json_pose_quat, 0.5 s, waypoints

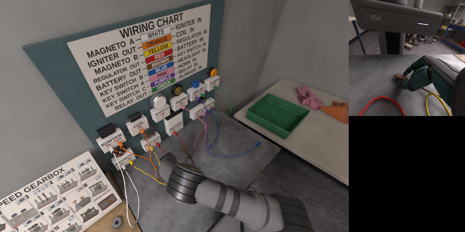R 319 33 12, -31 -50 -81, -85 53 0, 10, tips 14 24 105, 13 55 106, 5 36 62. Base. Camera 124 252 800, 60 -40 -69, -62 -78 -8
{"arm": {"position": [0.319, 0.033, 0.012], "rotation": [0.272, 0.462, -0.830, 0.152], "gripper": 0.010, "thumb": [0.014, 0.024, 0.105], "index": [0.013, 0.055, 0.106], "middle": [0.005, 0.036, 0.062]}, "base": [0.000, 0.000, 0.000]}

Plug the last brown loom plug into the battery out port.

{"arm": {"position": [0.319, 0.032, 0.011], "gripper": 0.002, "thumb": [0.013, 0.028, 0.104], "index": [0.013, 0.049, 0.106], "middle": [0.005, 0.037, 0.063]}}
